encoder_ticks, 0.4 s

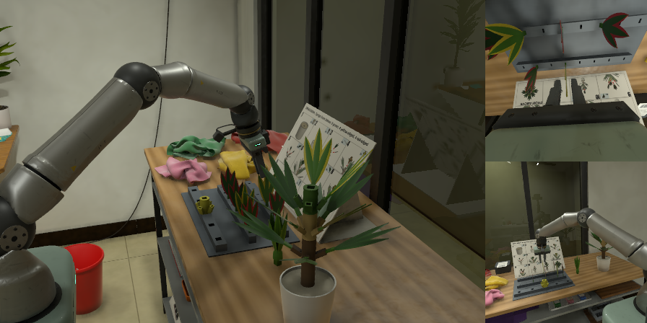R joints -30 52 6 61 -16 56 41, 660 362 141, 26 0 -97, 0 100 0, 20. Torso joints 505. Base. Camera 230 -918 703, 26 89 -37, 96 -29 -2
1710,2640,2120,2739,1864,2681,2516,20,505,0,0,2048

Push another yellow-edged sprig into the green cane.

1713,2703,2113,2716,1861,2640,2515,20,505,0,0,2048
